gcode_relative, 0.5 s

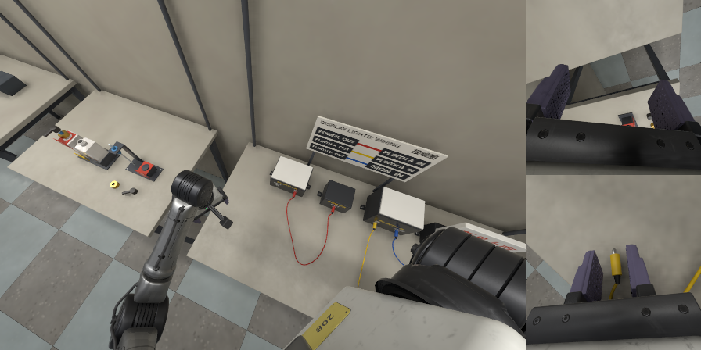R -72 -156 846, 83 -23 -50, -27 -96 0, 31. L 449 -4 1094, 0 0 -100, 0 100 0, 94. Base. Camera 209 -37 1699, 35 -26 -90, -60 -80 0

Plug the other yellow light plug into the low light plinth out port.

T1 G91 G1 X0.3 Y0.1 Z-2.3 A-0.1 B-0.3 C0.2 S0.0
